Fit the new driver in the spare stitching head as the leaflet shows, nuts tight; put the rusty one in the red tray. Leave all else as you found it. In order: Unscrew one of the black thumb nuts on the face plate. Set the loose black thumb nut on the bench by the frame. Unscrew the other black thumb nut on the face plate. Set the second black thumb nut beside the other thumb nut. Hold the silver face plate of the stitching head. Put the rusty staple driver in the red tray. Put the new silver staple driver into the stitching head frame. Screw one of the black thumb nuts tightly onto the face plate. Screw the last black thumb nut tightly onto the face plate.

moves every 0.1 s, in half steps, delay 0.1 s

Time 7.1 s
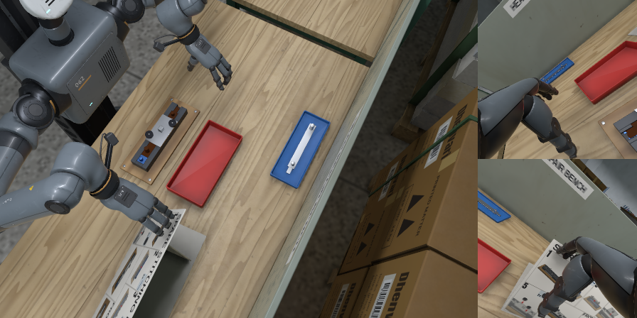C568 R452717304499600499589500454096t517487622i529606624m506607625r482607621e355713298 L481744415500600499411501546096t517513622i529394624m506393625r482393621e474725512

hold
B498500495
B493500481
B486500462
R492498498 B480501446
L495496497 B476501437
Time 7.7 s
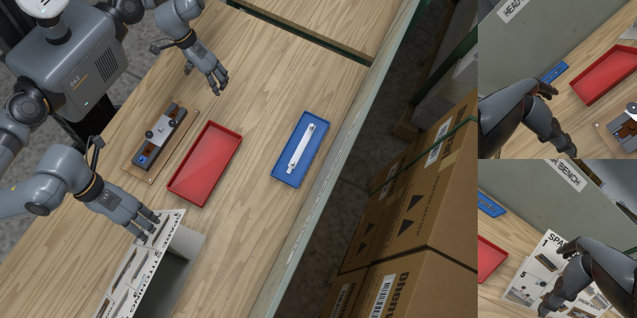C568 R435717299499600500584501446096t517487622i529606623m506607625r482607621e338713303 L475744408500600499416500554096t517513622i529394624m506393625r482393621e477726504

L496498498 B475502435
B477501440
B481501450
B486501465
B492500481
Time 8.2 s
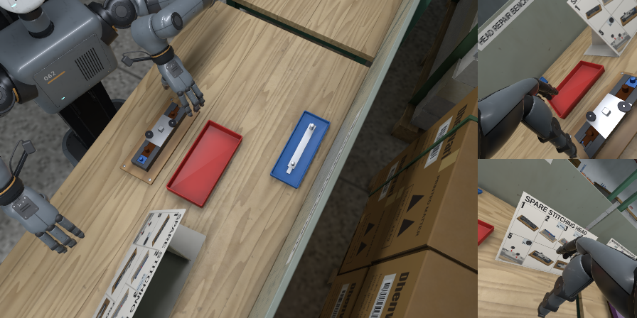C568 R397717296499600500571500430096t517487622i529606623m506607625r482607621e304713319 L459744393500600499429501570096t517513622i529394624m506393625r482393621e482726487

R504500500
L504502502
hold
R500500500
hold
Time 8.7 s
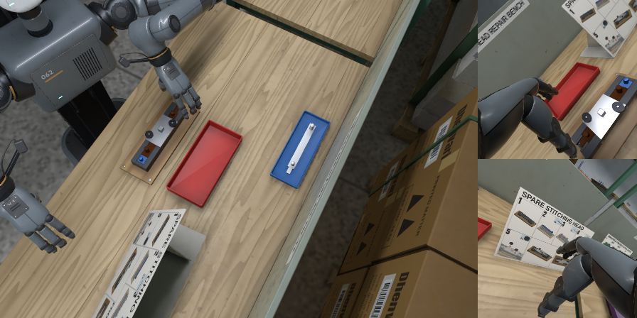C568 R397717296499600500571500430096t517487622i529606623m506607625r482607621e303713320 L458744393500600499429500571096t517513622i529394624m506393625r482393621e481725487

hold
hold
hold
hold
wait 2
Rr501487501
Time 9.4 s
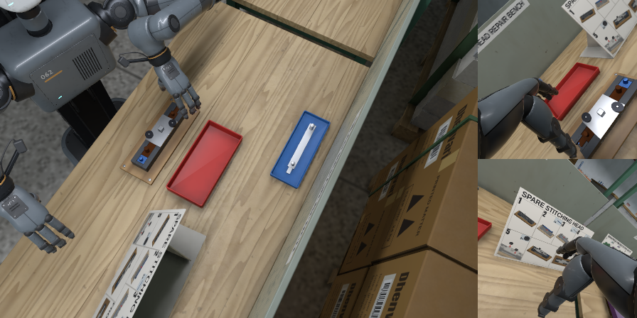C568 R397717296499600500571500430096t517487622i529606623m506607625r482607621e303713320 L458744393500600499429501571096t517513622i529394624m506393625r482393621e481725487

Rr503461495
Rr505440469
Rr503450452
Rr501476454
hold
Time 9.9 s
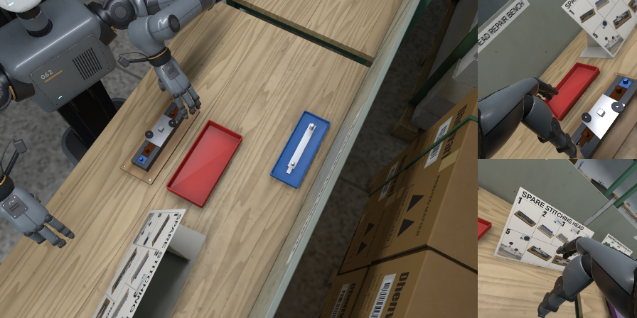C568 R397717296499600500571500430096t517487622i529606623m506607625r487540576e303713320 L458744393500600499429500571096t517513622i529394624m506393625r482393621e481725487

Rr500500491
hold
hold
Lr501513502
Lr504545493
Lr505560469
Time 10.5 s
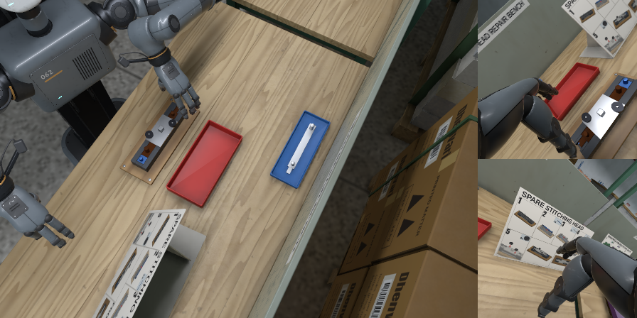C568 R397717296499600500571500430096t517487622i529606623m506607625r487540567e303713320 L458744393500600499429500571096t517513622i529394624m506393625r483402622e481725487

Lr503547451
Lr501521456
hold
hold
R510510519500498500500t500501500i500499500m500499500 L518500509r500500497
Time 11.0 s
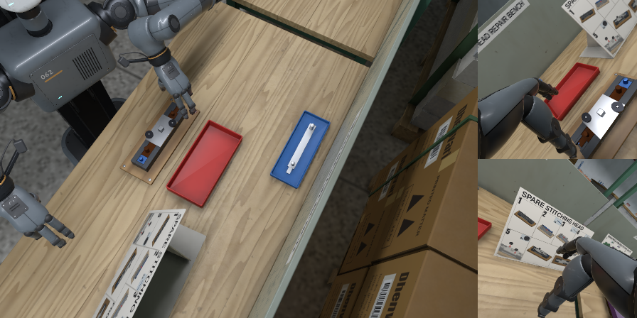C568 R397717296499600500571500430096t517487622i529606623m506607625r487540567e303713320 L458744393500600499429501571096t517513622i529394624m506393625r487460568e481725487

R521520541500496500500t500506502i499494501m500493500 L539500521
R533530565500494500500t500512502i499489501m500488500 L564500534e464498572
R543538582500492500500t500514501i499486501m500488500 L583500544e461518570
R546544588500490500500t500511500i499488500m500488500 L593500547
R546548588500490500500t500509499i499489500m500488500 L594502545
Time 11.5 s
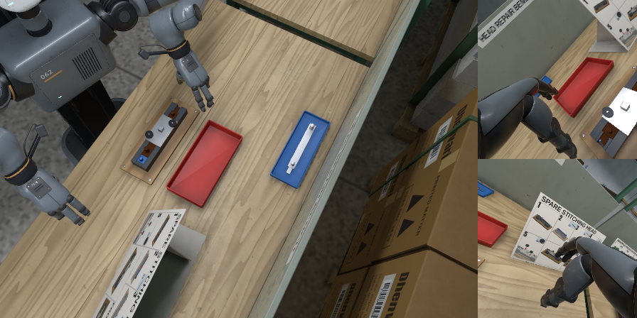C568 R406726313499600499575500434073t517502624i528590625m506592625r487540567e308716316 L476744402500600499430501571096t517513622i529394623m506393625r487460567e473729503

R547548586500490500500t500511500i499490500m500488500 L591502546
R545546585500492500500t500508500i500497500m500498500r500500499 L585502545
R544546587500490500500t501523497i499490499m500491498r500500497 L567502536
R544546589501490498500t500502500i500498500m500497500r500501500 L547500523
R543544586503490499500t500511499i499492499m500491499r500501500 L524500510
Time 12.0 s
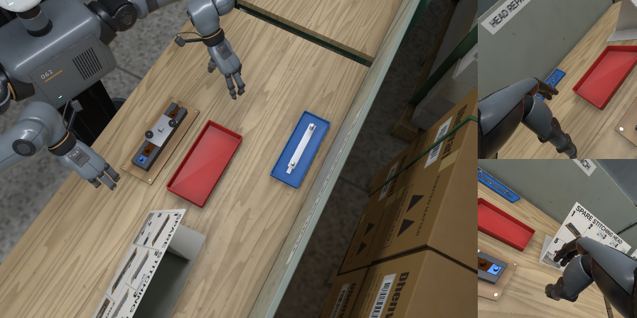C568 R419739337499600499581500441040t517521623i526577624m506579624r487540565e325721311 L496744412499600499430500571096t517513622i529394623m506393625r487460567e468738508

R544544584500490500500t499492501i500503500m500501501r500500501 L508500502
R547542586500490500500i500503500
R547542586500492500500
R545544585501492498500t500497500e590520514
R542546588501490498500e588526517
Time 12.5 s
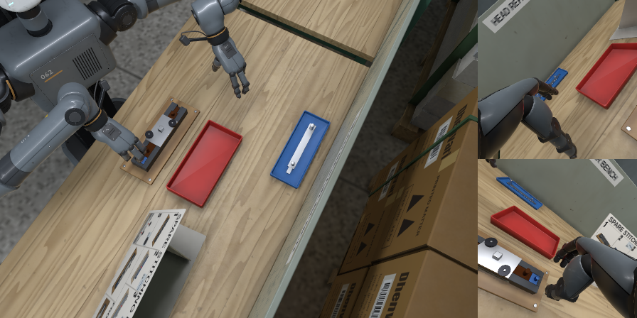C568 R431751360499600499585500448049t516514624i527580624m506580625r487540566e349725312 L497744413500600499429500571096t517513622i529394623m506393625r487460567e468738508

R542544588500490500500
R542540583500490500500
R533532565
R522522543501496498500
R509510521
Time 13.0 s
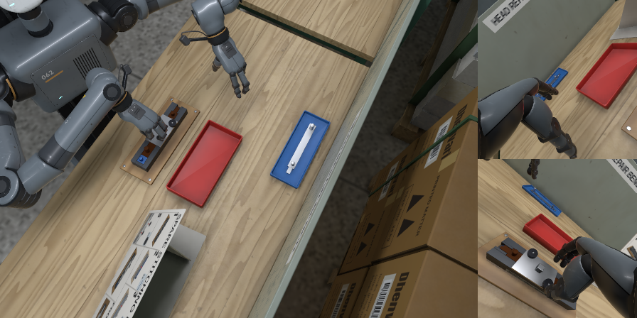C568 R441760379499600499589501454050t517514624i527580624m506580625r487540566e369729318 L497744413500600499429500571096t517513622i529394623m506393625r487460567e468738508

R502502505501498498500
hold
hold
hold
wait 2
R500512500
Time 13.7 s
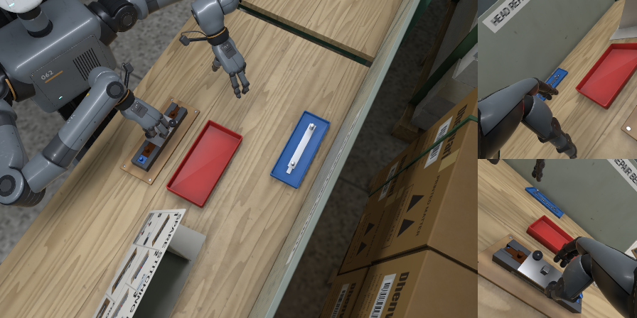C568 R441761379500600499589500455050t517514624i527580624m506580625r487540566e369729319 L497744413500600499429500571096t517513622i529394623m506393625r487460567e468738508

R500526500
R498532499
R501530498
R514516499
R526506493e510508507
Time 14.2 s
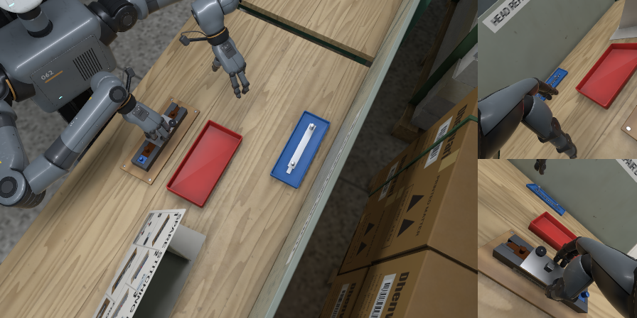C568 R442767379499600500589500455050t517514624i527580624m506580625r487540566e369732319 L497744412500600499429500571096t517513622i529394623m506393625r487460567e468738508

R516500483e496508500
R495500475
R486500479
R487500482
R490500481t494499500
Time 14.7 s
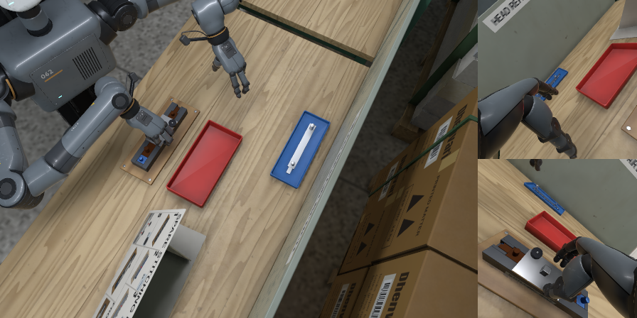C568 R443767376500600500589500455049t523514624i527580624m506580625r487540566e366733317 L497744413500600499429501571096t517513622i529394623m506393625r487460567e468738508

R492500477t491499500
R493500474
R497500471t489505499
R499502468t489510499
R494502472t494513499
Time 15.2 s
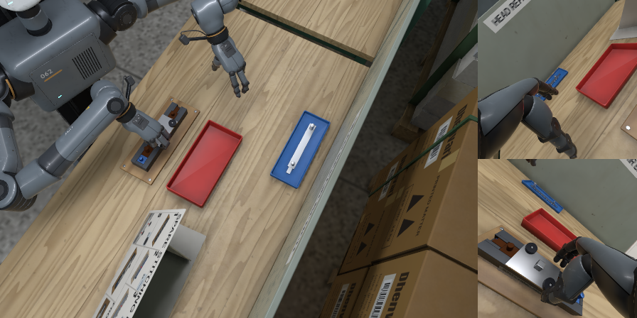C568 R441767371499600500589500454059t515505623i527580624m506580625r487540566e361732315 L497744413500600499429501571096t517513622i529394623m506393625r487460567e468738508

R480500496t498512499
R470500523t504502500 L498500504
R492498550t505498501 L498498504
R522498561t505497501
R541500538
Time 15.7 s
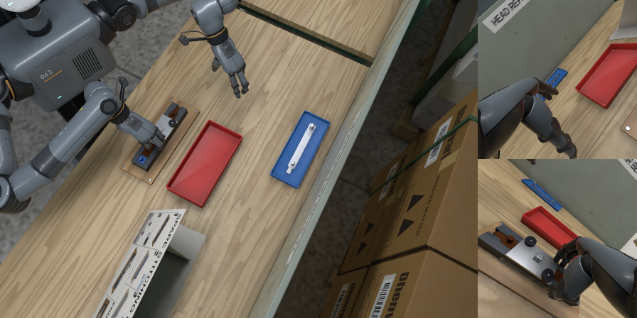C568 R438767374500600500589500455048t514516623i527580624m506580625r487540566e362732316 L497744413500600499430501571096t517513622i529394623m506393625r487460567e468738508

R539502507t501499500
R517500484e498508499
R496498473
R488500476
R488502480 L499500497
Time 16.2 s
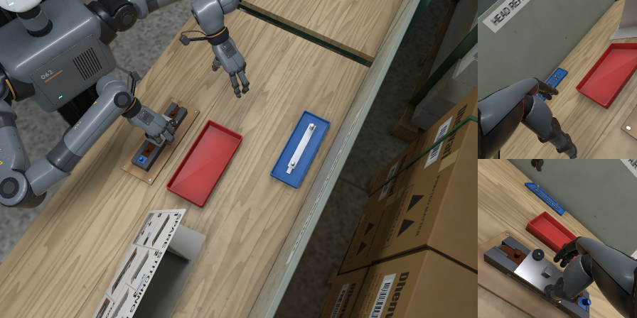C568 R444767376500600500589500455050t522513624i527580624m506580625r487540566e367732318 L497744413500600499429501571096t517513622i529394623m506393625r487460567e468738508

R488502480t493500500
R490500476t491501500
R493500474t490503500
R499500472t489508499
R498502470t491513499
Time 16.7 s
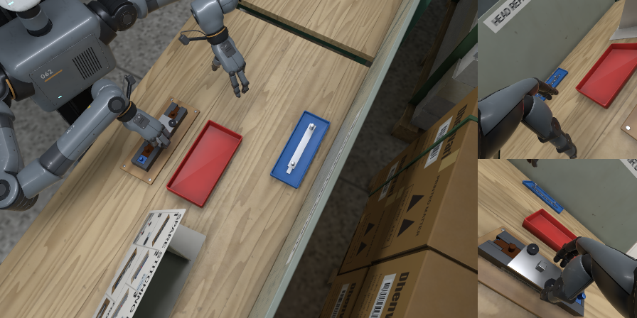C568 R441767373499600500589500454060t518504624i527580624m506580625r487540566e362732316 L497744413500600499429501571096t517513622i529394623m506393625r487460567e468738508

R492500473t496514499 L503502499
R478500495t500511500
R472498523t504500501 L498498504
R495498552t505497501 L498498504
R524498565t504496500
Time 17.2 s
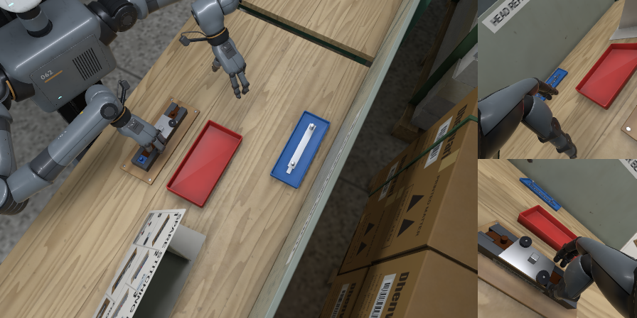C568 R437767372500600500589500454047t514517623i527580624m506580625r487540566e362732316 L497744413500600499430500571096t517513622i529394623m506393625r487460567e468738508

R540498539e557506525
R538498504e527506514
R515500481
R494502472 L497498496
R487502477
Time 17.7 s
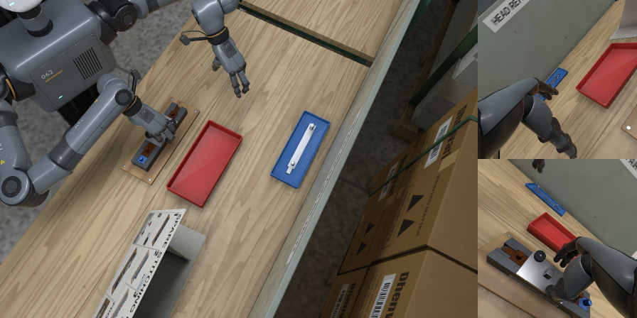C568 R445767377499600500589500455050t519514623i527580624m506580625r487540566e368732318 L497744413500600499429500571096t517513622i529394623m506393625r487460567e468738508

R487502482t496499500
R488502480t493500500
R492502477t492501500
R495502475t491505500
R501502473t491509500
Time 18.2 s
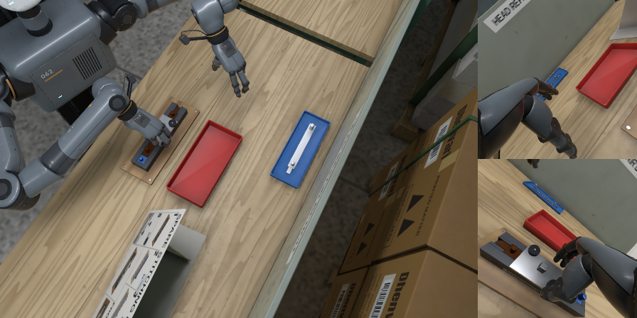C568 R442767374499600500589501455058t520505624i527580624m506580625r487540566e364732316 L497744413500600499429501571096t517513622i529394623m506393625r487460567e468738508

R498502470t493513500
R492502473t497514500
R480500496t501511499
R474498523t504500500 L499500502
R495498552t505496500
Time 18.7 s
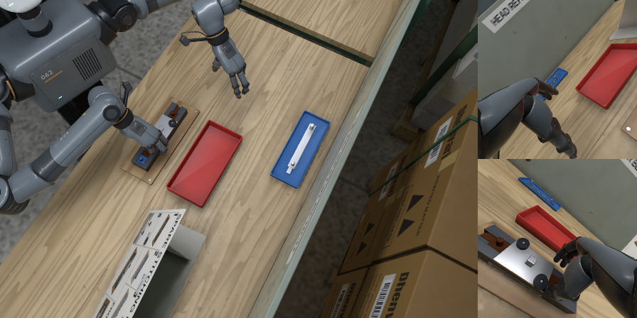C568 R438767370500600500589500455045t512519623i527580624m506580625r487540566e359732314 L497744412500600499430500571096t517513622i529394623m506393625r487460567e468738508

R523500564 L501500503
R539500541
R539498507e528506515
R516498483
R493500474 L496498495
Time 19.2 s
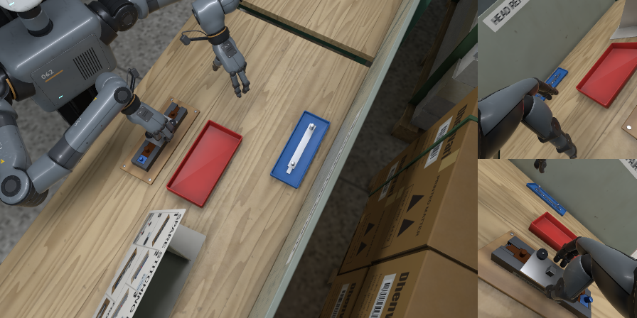C568 R445767379499600499589500455050t517514623i527580624m506580625r487540566e370732319 L497744413500600499429500571096t517513622i529394623m506393625r487460567e468738508

R487500477
R489502483
R490502481t494500500
R492502477t493501500
R495502475t491503500
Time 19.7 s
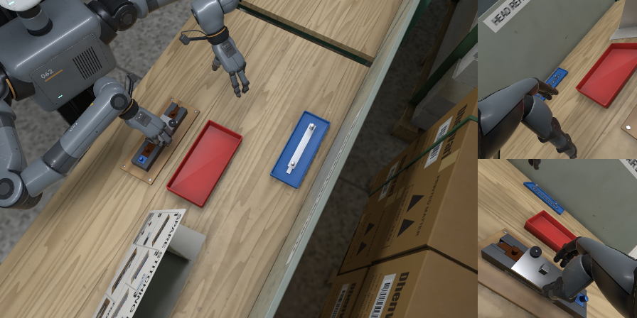C568 R442767375500600500589500455055t522509624i527580624m506580625r487540566e365732317 L497744413500600499429501571096t517513622i529394623m506393625r487460567e468738508

R499502472t490507500
R496502469t491512500
R492500473t495515499
R479500493t500512499
R471500516t504501500 L501498503
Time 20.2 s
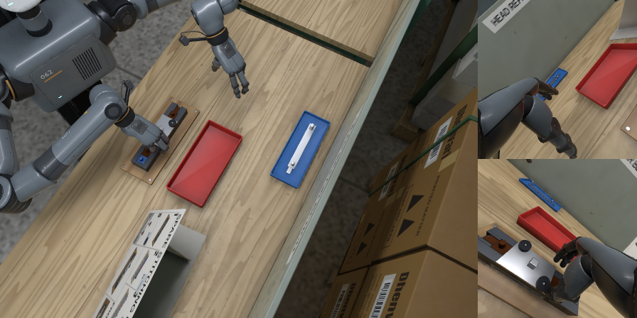C568 R440767369500600500589500454047t511516623i527580624m506580625r487540566e359732314 L497744412500600499430500571096t517513622i529394623m506393625r487460567e468738508

R479498518t505497501
Rt504496501
hold
hold
R515500531
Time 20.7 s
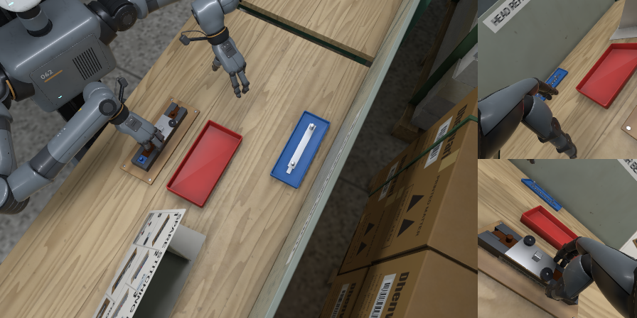C568 R437767371500600499589500455049t517514624i527580624m506580625r487540566e359732314 L497744413500600499429500571096t517513622i529394623m506393625r487460567e468738508

R531498557
R542498540
R541500508
R517500482e499508502 L497500496
R494498472
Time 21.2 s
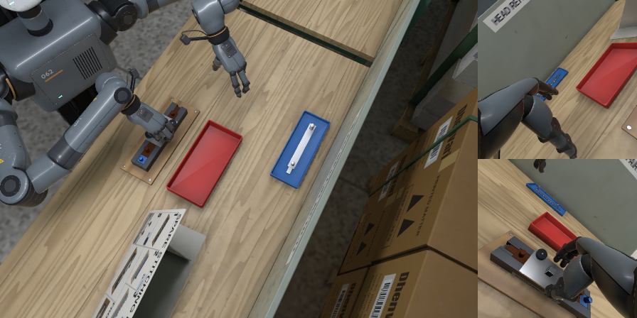C568 R445767378499600499589501455049t517514624i527580624m506580625r487540566e369732319 L497744413500600499429500571096t517513622i529394623m506393625r487460567e468738508

R485500476
R487502482
R488502480t493499499
R489500478t491501499
R495500475t490504499
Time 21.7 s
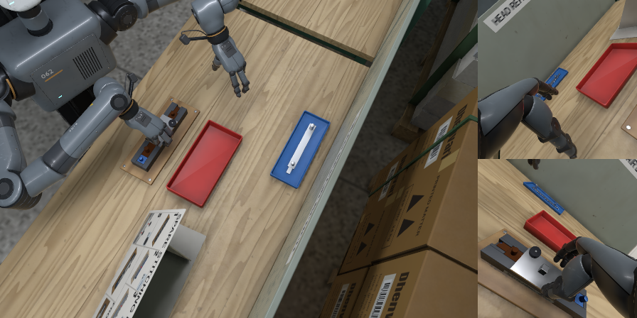C568 R442767375500600500589500455055t523508624i527580624m506580625r487540566e365732317 L497744413500600499429501571096t517513622i529394623m506393625r487460567e468738508

R501502473t489508499
R498502470t492513499
R492500473t496515500
R478500495t500511500 L502500501
R472500523t504501501
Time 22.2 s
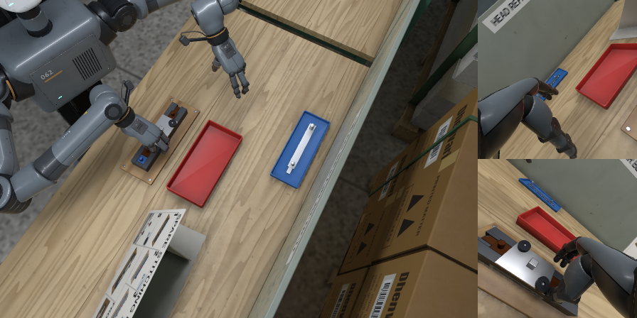C568 R440767369500600500589500454047t511516623i527580624m506580625r487540566e359732314 L497744412500600499430500571096t517513622i529394623m506393625r487460567e468738508

R493500551t505496501
R525500563
R542500540t502497500 L502502501
R541500508t501499500
R517498482e495508497
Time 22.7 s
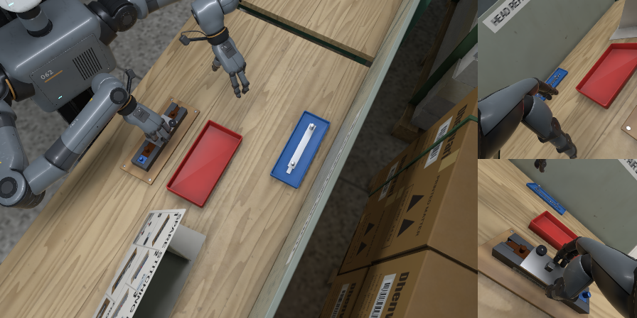C568 R444768379499600499589500455050t516514624i527580624m506580625r487540566e370731319 L497744413500600499429500571096t517513622i529394623m506393625r487460567e468738508

R493498471 L497498496
R485500476
R487500482
R490502481t494500499
R490502476t492501499
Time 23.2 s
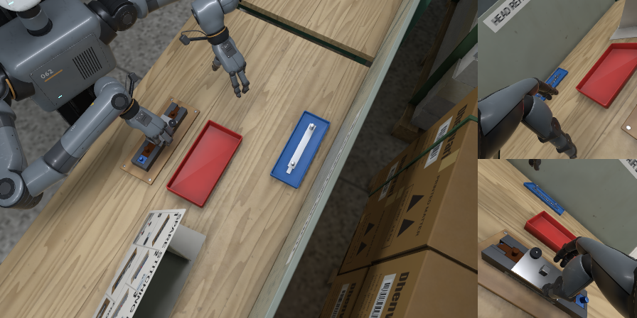C568 R443767376500600500589500455052t523511624i527580624m506580625r487540566e366732317 L497744413500600499429501571096t517513622i529394623m506393625r487460567e468738508

R493500474t490504499
R499500472t489508500
R498500470t491513500
R493500474t496515500
R480500496t501511500
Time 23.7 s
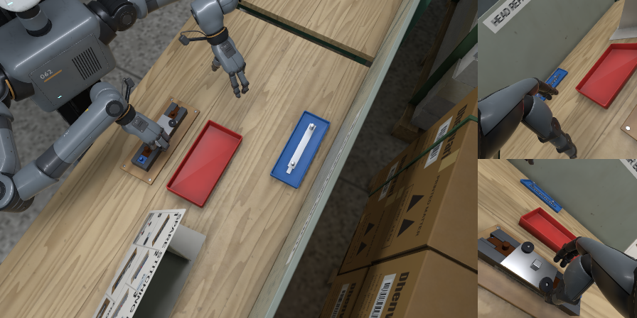C568 R441767369500600500589500454051t511513623i527580624m506580625r487540566e360732315 L497744412500600499430501571096t517513622i529394623m506393625r487460567e468738508

R473500524t504500500 L499498502
R493502551t505496500 L498498504
R524502562
R540502539
R538500509t501499500
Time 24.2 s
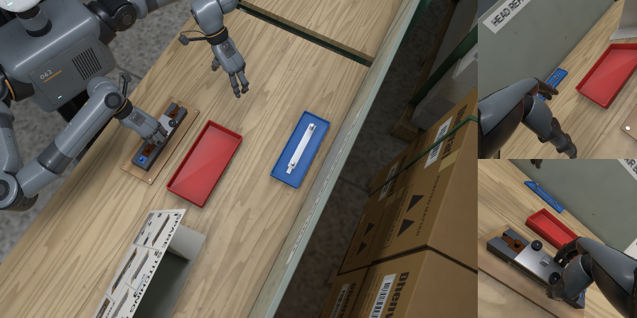C568 R441767379500600499589500455049t516514623i527580624m506580625r487540566e369731319 L497744413500600499429500571096t517513622i529394623m506393625r487460567e468738508

R516498483e496508498
R493498471 L497498496
R485498476
R487498482
R490500481t494500500
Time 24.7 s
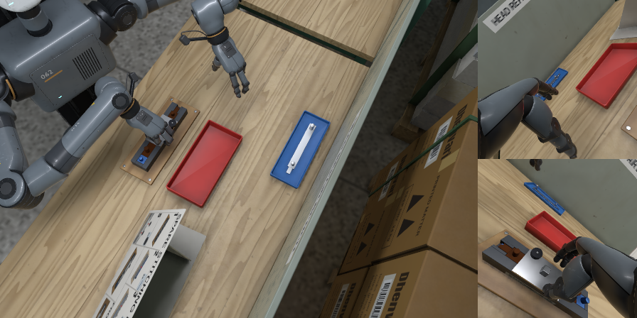C568 R443767376500600500589500455051t522512623i527580624m506580625r487540566e366732317 L497744413500600499429501571096t517513622i529394623m506393625r487460567e468738508

R492500477t493502500
R497500476t491505500
R501502473t491509500
R498502470t493513500
R493500471t497515500
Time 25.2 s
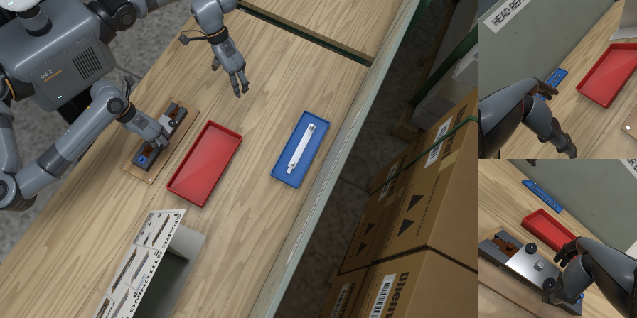C568 R441767371499600500589500455058t513506624i527580624m506580625r487540566e361732315 L497744413500600499429501571096t517513622i529394623m506393625r487460567e468738508

R481498492t501512499
R475498521t503501500
R497500548t504496500
R525502561 L501500503
R540502539t502497500
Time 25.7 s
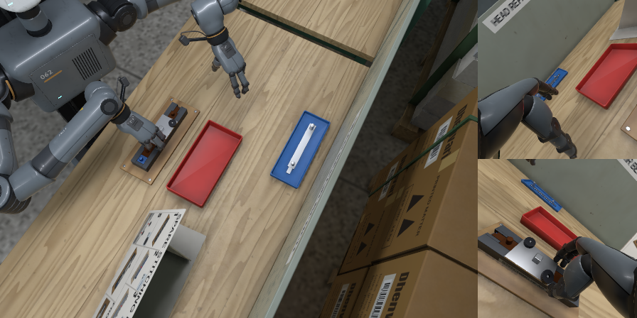C568 R439767375500600500589500455049t515515623i527580624m506580625r487540566e366732317 L497744412500600499430501571096t517513622i529394623m506393625r487460567e468738508

R540500510t502499500
R516498486e500504500
R493498476e480510491
R485500476e474504489 L497498496
R487502482t497500500e480498491
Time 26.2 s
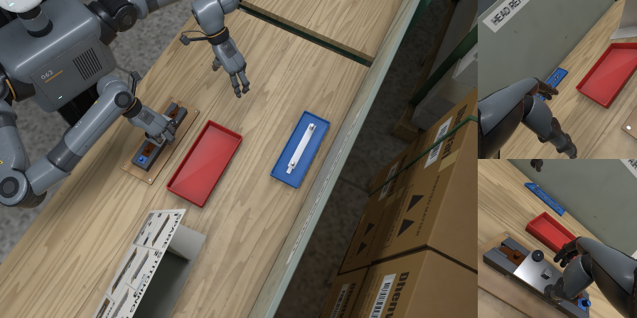C568 R444767376500600500589500455050t521514624i527580624m506580625r487540566e367732318 L497744413500600499429501571096t517513622i529394623m506393625r487460567e468738508

R490502481t493500500e481500492
R489500478t491501500
R493500474
R498500470t489507499
R497500467t489512499
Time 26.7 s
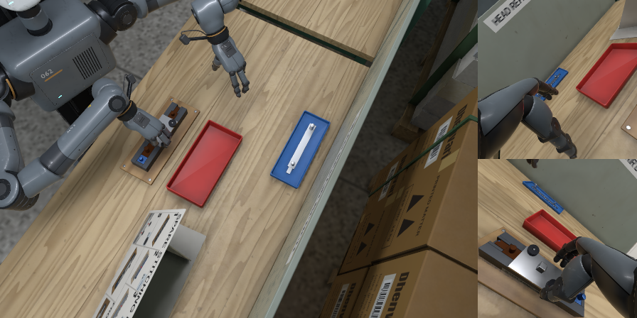C568 R442767373499600500589501455061t520503624i527580624m506580625r487540566e363732316 L497744413500600499429501571096t517513622i529394623m506393625r487460567e468738508

R493500471t493516499
R478502495t499513499
R472502523t504501500 L498500504
R493500551t506496501 L498498504
R525500561
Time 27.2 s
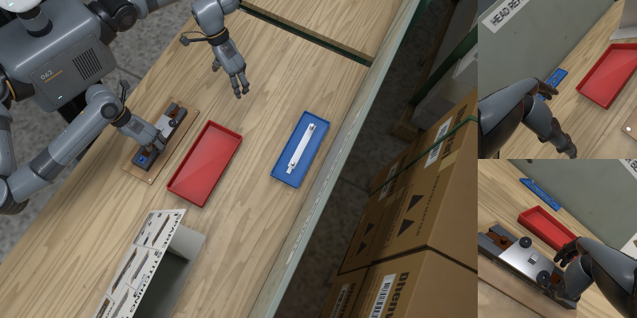C568 R437767372500600500589500454046t513517623i527580624m506580625r487540566e362732315 L497744413500600499430500571096t517513622i529394623m506393625r487460567e468738508

R540500539
R536500508
R516500483e496506498
R496498473e480510491
R487500477e476502490
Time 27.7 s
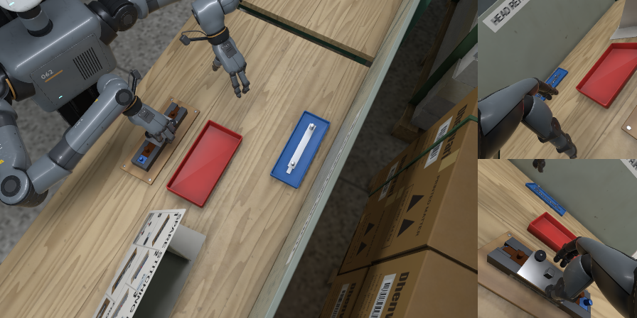C568 R445767377499600500589500455050t518514624i527580624m506580625r487540566e368732318 L497744413500600499429500571096t517513622i529394623m506393625r487460567e468738508

R487500482e477498488 L499500497
R488500480t493500500e480502491 L499500497
R489500478e480504491
R495500475t491505499e481498492 Le502506496
R501502473t491509499
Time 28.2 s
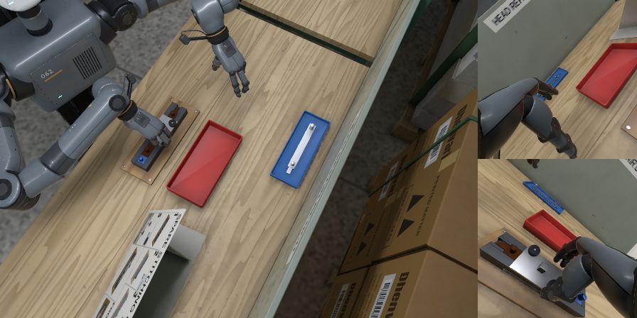C568 R442767374500600500589500455058t521506624i527580624m506580625r487540566e364732316 L497744413500600499429501571096t517513622i529394623m506393625r487460567e468739508

R498500470t493513499
R493500471t497515499
R480500494t500512499
R470498518t503500501 L499500502
R477498517t505496501
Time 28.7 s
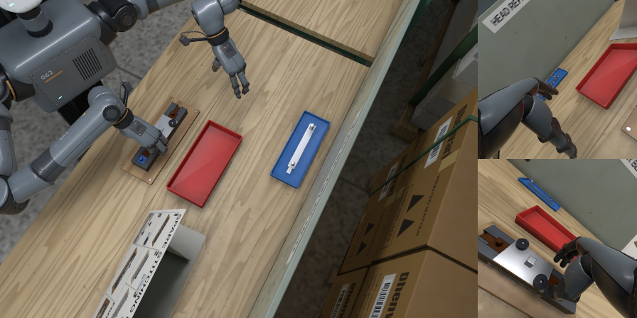C568 R438767370500600500589500455045t512519622i527580624m506580625r487540566e359732314 L497744412500600499430500571096t517513622i529394623m506393625r487460567e468739508

R492498507t504495501
R500500500
hold
R502500505
R517500532
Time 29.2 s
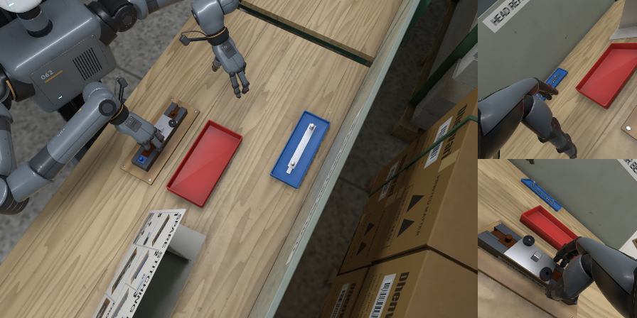C568 R437767371500600500589500455049t517514624i527580624m506580625r487540566e359732314 L497744413500600499429500571096t517513622i529394623m506393625r487460567e468739508

R533498554
R540498539 L503500499
R538498509
R517500484e501508503
R496500473
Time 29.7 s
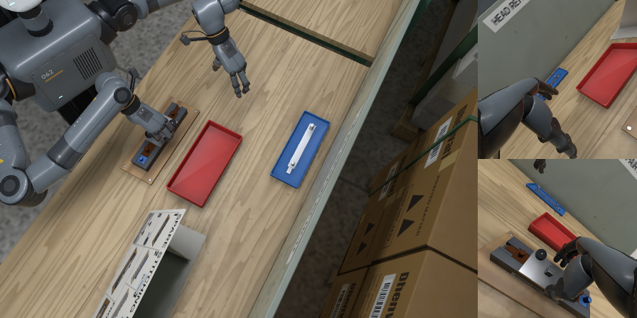C568 R445767378499600499589500455050t517514624i527580624m506580625r487540566e370731319 L497744413500600499429500571096t517513622i529394623m506393625r487460567e468739508

R487502477
R487502482
R487502482t493500500 L498500499
R489502478t491500500
R493502474
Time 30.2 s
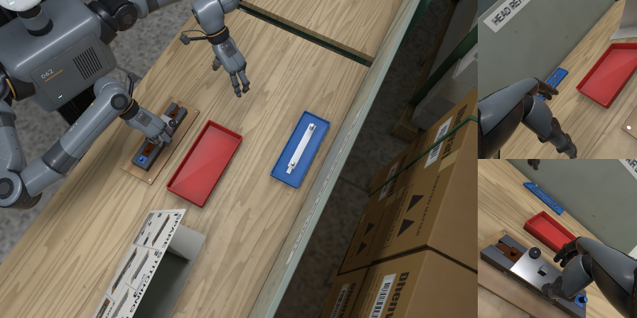C568 R443767375500600500589500455053t524510624i527580624m506580625r487540566e365732317 L497744413500600499429501571096t517513622i529394623m506393625r487460567e468739508

R497502471t489506499
R496502469t489512499
R491502470t493516499
R478500495t499513499
R472500523t504502500
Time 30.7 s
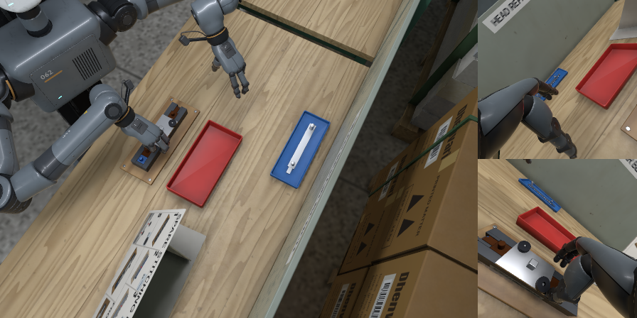C568 R440767368499600500589500454048t511516623i527580624m506580625r487540566e359732314 L497744412500600499430500571096t517513622i529394623m506393625r487460567e469739508

R492498553t506497501 L498498504
R521500563t505496501 L501500503
R539502541
R539500507
R518500483t500499500e496508498
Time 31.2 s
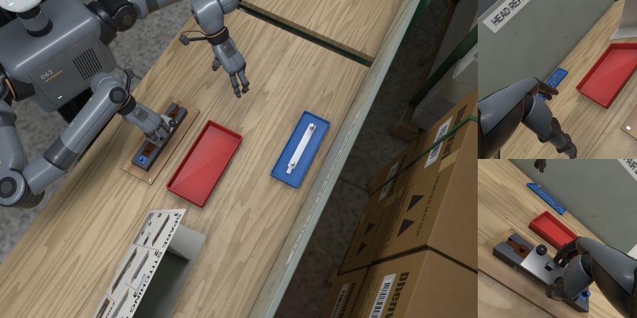C568 R443767380499600499589500455049t517514624i527580624m506580625r487540566e370731319 L497744413500600499429500571096t517513622i529394623m506393625r487460567e468739508

R496498473
R487500477 L497498496
R487502482
R488502480t494500500
R490500476t493501500
